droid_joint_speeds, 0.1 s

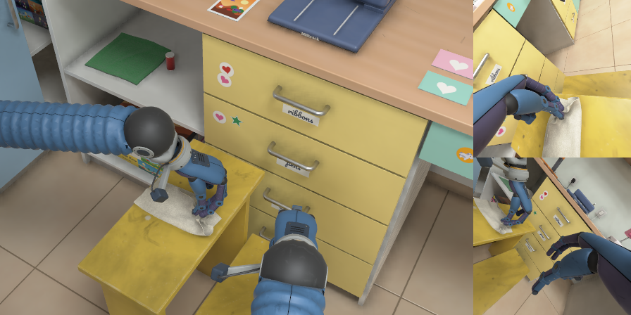R joints 56 29 -78 96 58 -37 0, 677 87 638, 9 19 -98, 42 88 21, 65, tips 15 1 143, 24 81 142, 6 81 142, -9 31 71. L joints 5 31 -19 111 15 -71 28, 578 291 536, -9 0 -100, -100 1 9, 0, tips 14 -34 144, 23 -44 142, 6 -44 142, -9 -34 58. Torso joints 323. Camera 457 -385 1448, 18 65 -74, 97 -24 3

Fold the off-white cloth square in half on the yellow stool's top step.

[0.00, 0.00, 0.00, 0.00, 0.00, 0.00, 0.00, 0.44, 0.000, 0.000, 0.000, 0.000, 0.000, 0.000, 0.000, 0.000, 0.000, 0.000, 0.000, 0.000, 0.00, 0.03, 0.03, 0.13, 0.04, -0.12, 0.01, 1.00, 0.000, 0.000, 0.000, 0.000, 0.000, 0.000, 0.000, 0.000, 0.000, 0.000, 0.000, 0.000, 0.000]
